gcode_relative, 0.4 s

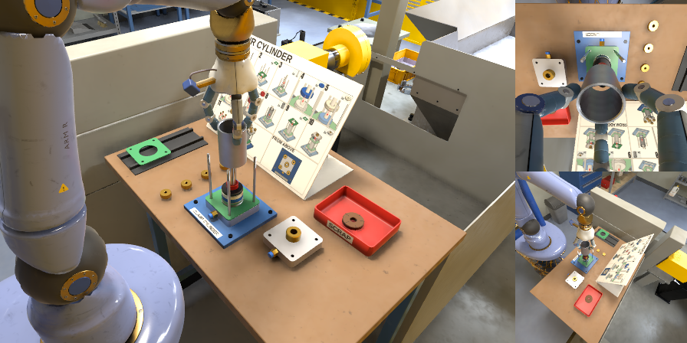R 438 58 234, 1 0 -100, 59 81 0, 52, tips 0 -37 147, 32 19 147, -25 15 147. Base. Camera 1 -407 646, 57 52 -64, 69 -72 3

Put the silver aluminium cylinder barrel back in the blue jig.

G91 G1 X0.0 Y0.6 Z-26.9 A0.0 B0.0 C0.0 S37.6
